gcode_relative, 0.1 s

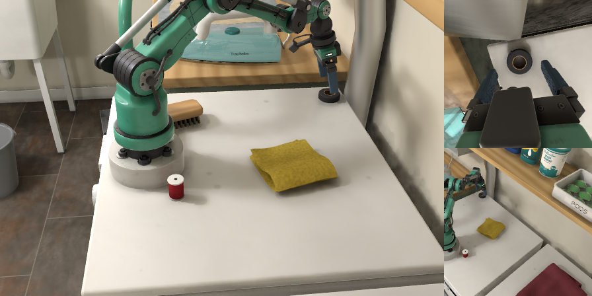R 429 239 900, 26 0 -97, 0 -100 0, 76. Camera 59 -775 1428, 9 82 -57, 99 -11 1

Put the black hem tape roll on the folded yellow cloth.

G91 G1 X1.4 Y-0.6 Z-8.3
